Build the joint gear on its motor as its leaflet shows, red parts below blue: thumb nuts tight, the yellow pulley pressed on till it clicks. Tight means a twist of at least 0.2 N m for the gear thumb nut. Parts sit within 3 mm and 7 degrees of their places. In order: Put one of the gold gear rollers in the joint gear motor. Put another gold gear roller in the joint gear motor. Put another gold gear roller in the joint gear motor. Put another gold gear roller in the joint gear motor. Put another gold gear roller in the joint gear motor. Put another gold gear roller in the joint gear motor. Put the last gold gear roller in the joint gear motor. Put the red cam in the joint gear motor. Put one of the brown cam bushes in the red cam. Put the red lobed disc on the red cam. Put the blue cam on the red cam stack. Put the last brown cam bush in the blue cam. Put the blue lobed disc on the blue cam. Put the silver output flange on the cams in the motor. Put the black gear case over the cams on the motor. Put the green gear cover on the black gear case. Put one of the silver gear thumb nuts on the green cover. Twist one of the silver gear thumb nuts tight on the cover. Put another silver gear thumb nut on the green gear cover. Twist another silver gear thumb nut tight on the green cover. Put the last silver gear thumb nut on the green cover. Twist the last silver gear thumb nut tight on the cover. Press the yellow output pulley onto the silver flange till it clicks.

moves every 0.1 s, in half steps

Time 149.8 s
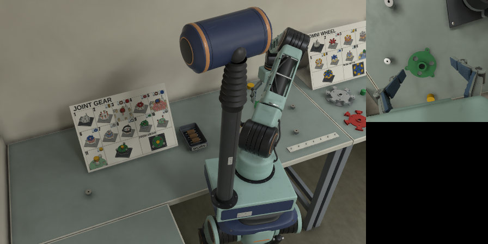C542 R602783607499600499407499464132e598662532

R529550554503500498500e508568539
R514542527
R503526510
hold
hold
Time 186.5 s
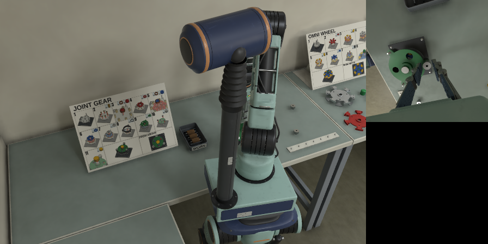C542 R565776565500600500451500587033e570635513

R500500500500386500500
R500500500500386500500
R500500500500386500500
R500500500499386498500e541508501
R500500500499386498500
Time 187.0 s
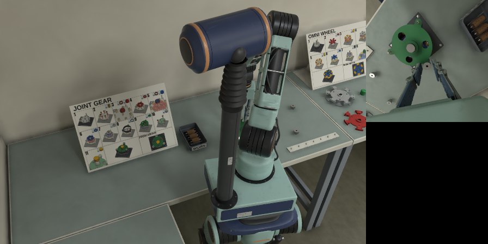C542 R565776565501600500400501498033e579636513

R501502502500388500500
R500502500500388500500
R500500500499386498500
R500500500499386498500
R500500500500384500500e548518500
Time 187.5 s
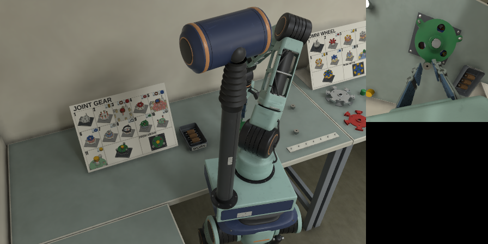C542 R565776565500600500454500411033e589639513

R502500499500386500500
R502500499499388498500
R500502500499386498500
R500502500499386498500e548530500
R500500500500388500500
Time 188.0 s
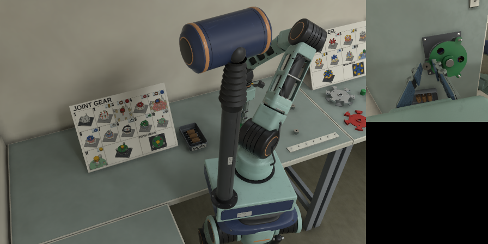C542 R565776565500600500555500417033e602645513

R500500500500398500500
R500500500500414500500
R500500500500450500500
R500500500
R500500500500498500500
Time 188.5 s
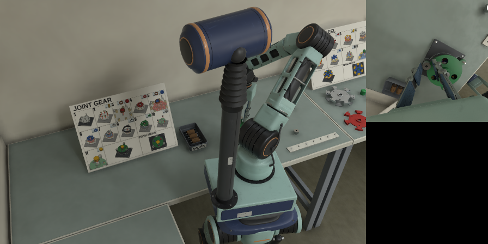C542 R565776565500600500589500455033e609650513

hold
R500500500500500500478
hold
hold
hold
hold
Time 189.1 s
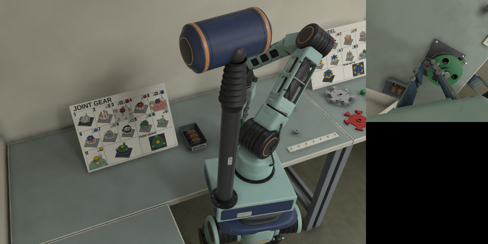C542 R565776565500600501589501455024e609650513

hold
R503500500499506498500
R502500499499536498500
R502500499500570500500
R502500499500596500500e467478500
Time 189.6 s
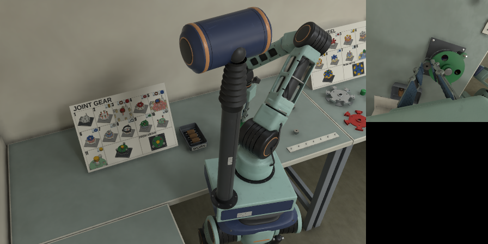C542 R565776565500600500575500433024e606648513

R502500499500610500500
R502500499500616500500
R502500499500616500500
R502500499500614500500
R502500499500616500500
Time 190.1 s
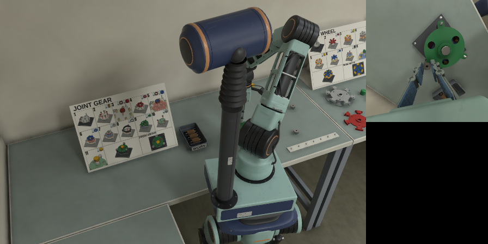C542 R565776565500600500479500402024e594641513

R500500500500614500500e460484501
R500500500500614500500
R500500500500614500500
R500500500500614500500
R500498500500614500500
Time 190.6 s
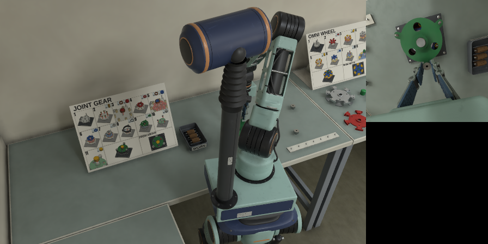C542 R565776565500600500404500473024e583637513

R500498500500612500500
R500498500500612500500e469492499
R500498500500614500500
R500498500501614502500
R502498499501614502500
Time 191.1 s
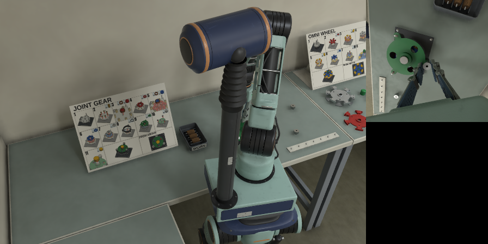C542 R565776565500600499430500571024e573635514

R502498499500614500500
R500498500500612500500
R500498500500614500500
R500498500500612500500e469498499
R502498499500612500500
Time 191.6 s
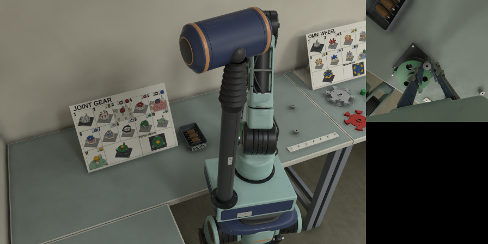C542 R565776566499600500529500596024e564635514

R502498499500612500500
R500498500499602498500
R499498498499586498500
R499498498500550500500
R500498497500516500500
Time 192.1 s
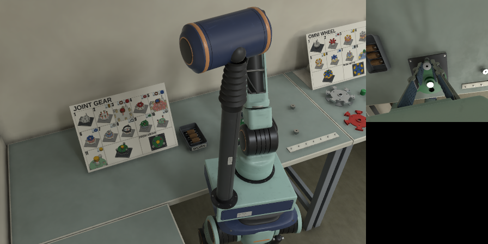C542 R565776566500600500590500543024e557635514

R502498499500502500500
hold
R499498498500500500514
R499498498500500500509
R500498500
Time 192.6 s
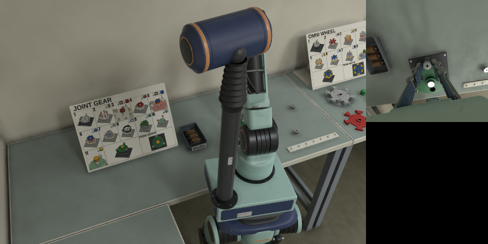C542 R565776565500600500591500542037e556635514

hold
hold
hold
R500500500500500500505
hold
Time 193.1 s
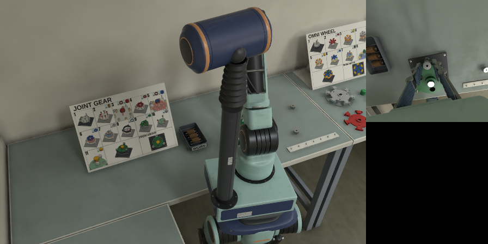C542 R565776565500600500591500542033e556635514

R500500500500494500500
R500502500500464500500e517500502
R501502502500430500500
R501502502500404500500
R500500500499392498500
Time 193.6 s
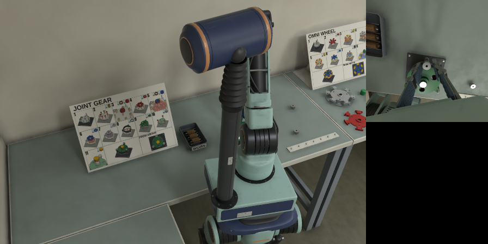C542 R565776566500600500562500578033e561635514

R500500500499388498500
R500500500500386500500e539500498
R500500500500384500500
R500500500500386500500
R500500500500386500500
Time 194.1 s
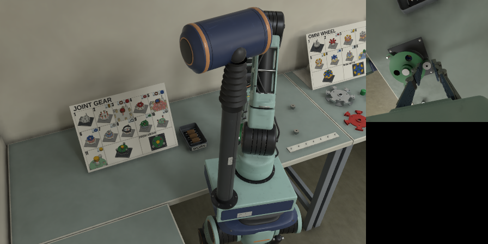C542 R565776566500600500460500592033e570635514

R500500500500388500500
R500500500500386500500e540506499
R500500500499386498500
R500500500499384498500
R500500500500388500500
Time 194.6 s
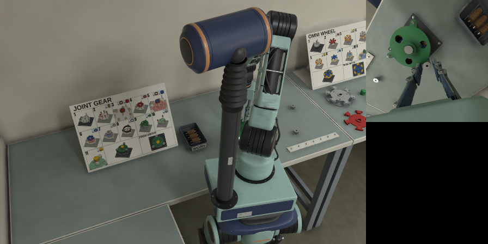C542 R565776566500600500400500509033e579636514

R500500500500386500500e546510500
R502500499499386498500
R500502500499386498500
R498502501500388500500
R500500500500388500500
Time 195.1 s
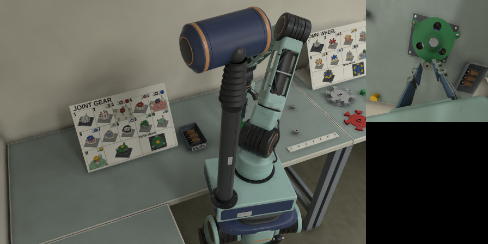C542 R565776566500600500445500417033e590640514

R502500499499388498500e547522499
R500500500499386498500
R501500502500386500500
R501500502500386500500
R500502500499388498500
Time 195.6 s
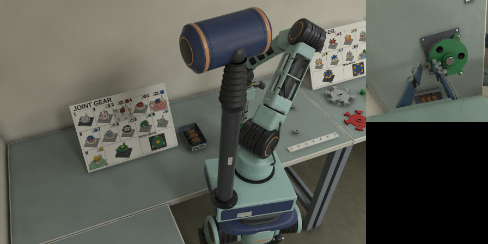C542 R565776566500600500547500412033e603646513

R500502500499398498500e542528503
R500500500500414500500
R500500500500452500500
R500500500500484500500
hold
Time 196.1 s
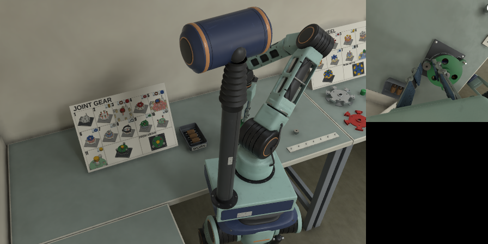C542 R565776566500600500589500455033e609650514

hold
R500500500500502500478
hold
hold
hold
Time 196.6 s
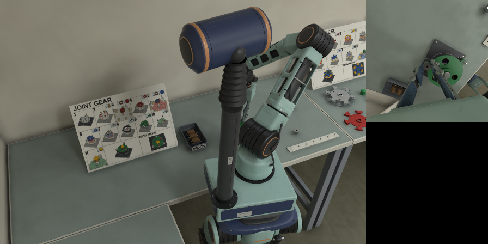C542 R565776566500600500589500455024e609650514

R502500499500506500500
R502500499500536500500
R502500499500570500500
R502500499500594500500
R500500500500608500500
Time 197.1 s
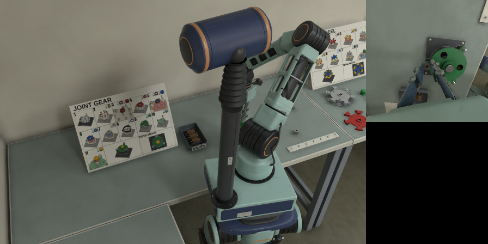C542 R565776566500600500560500420023e604647513

R500500500500612500500e460478501
R500500500500614500500
R500500500500616500500
R500500500501614502500
R498500501501614502500
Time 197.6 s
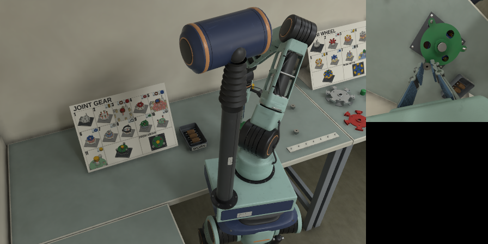C542 R565776565500600500458500409023e593641513

R498498501500614500500
R500498503500614500500
R500498503500616500500e463488501
R500498503500614500500
R500498503500614500500
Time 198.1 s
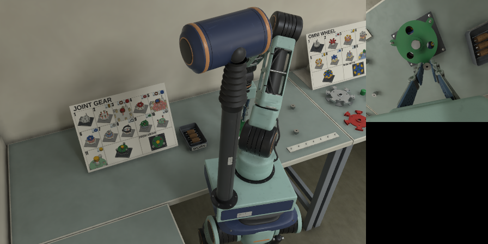C542 R565776565500600499400500493023e582637514

R500498503502614499500
R501498502503614500500
R501498502503614500500
R501498502500612500500e470496500
R501498502500614500500
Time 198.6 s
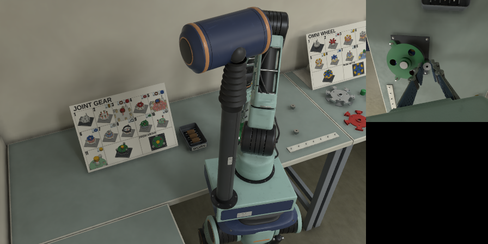C542 R565776565500600500446500584023e572635514

R501498502500614500500
R503498500502616499500
R503498500502614499500
R502498499500616500500
R500498500500614500500e472500499
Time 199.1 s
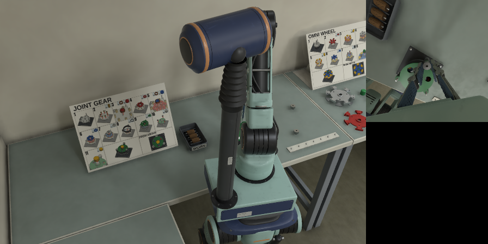C542 R565776566499600500549500587025e562635514

R500498500500604500500
R500500500500588500500
R500500500500552500500
hold
hold
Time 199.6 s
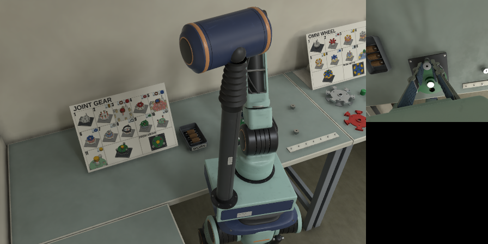C542 R565776566500600500590500543024e558635514

R500500500500502500516
hold
hold
hold
R500496500
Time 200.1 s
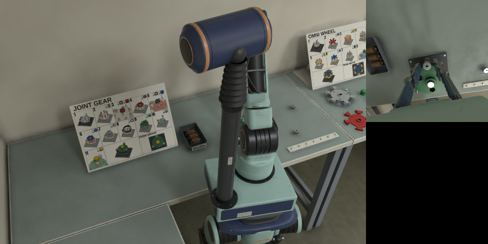C542 R565776566500600500591500542040e557635514

R503478500500498500500
R508460504500492500500
R531464517500470500500
R554480531499446498500
R567498541499434498500
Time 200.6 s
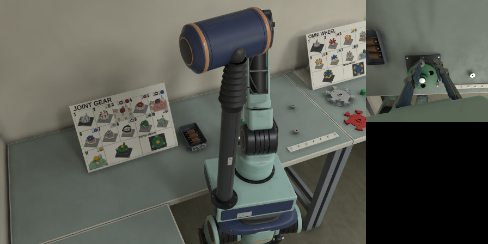C542 R571769569500600500579500561040e561633512

R571508543500428500500
R571512543500428500500
R571512543500428500500
R571512543502428499500
R573510542502428499500
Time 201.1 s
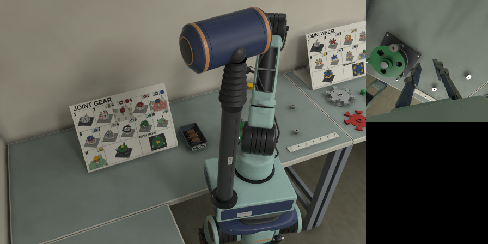C542 R591772581500600499524501597040e575640520

R571510543502428499500e564534521
R573512545500428500500
R574512544500428500500
R571512543502428499500
R571512543502426499500
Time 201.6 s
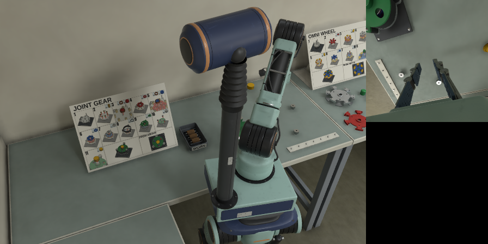C542 R610775593500600499458500591040e592651526

R571512543502426499500
R571512543502428499500
R571512543502430499500
R570516542500430500500
R566524540500432500500
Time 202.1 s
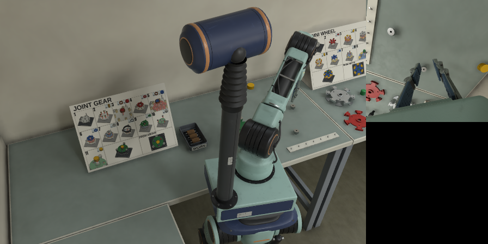C542 R629778605499600499410500544040e606667531

R554540534502444499500
R541552524502460499500
R521546514502478499500
R506534505
R500516503
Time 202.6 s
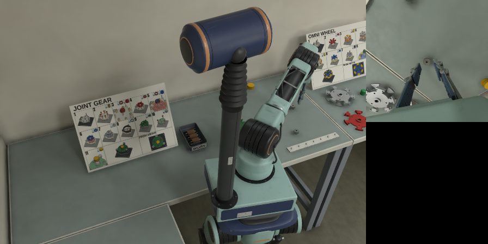C542 R639789610499600500401499513040e612683535

R500506500
hold
hold
hold
R500514500
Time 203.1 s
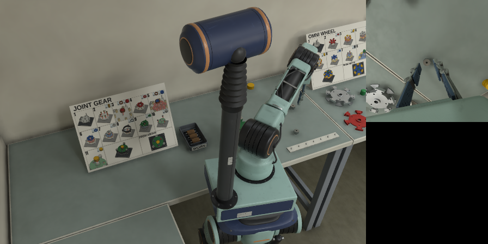C542 R639790610500600500401500513040e611683535

R502530499
R499534498
R500524500
R500512500
hold
